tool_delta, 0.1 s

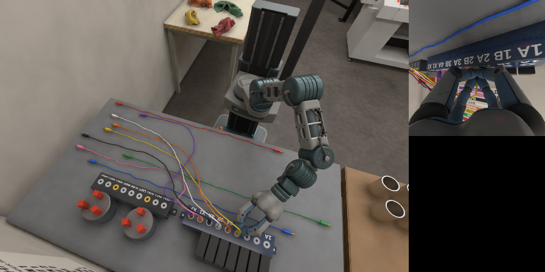R 144 730 121, -65 55 -51, 14 -58 -80, 7, tips 0 -12 158, 13 0 158, 0 14 159, -14 0 158. Base. Camera 806, 2 83 56, 100 -2 0

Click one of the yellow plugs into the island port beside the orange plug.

R505495504500500500493t500500500i499500499m500469480r529500481 B500500500
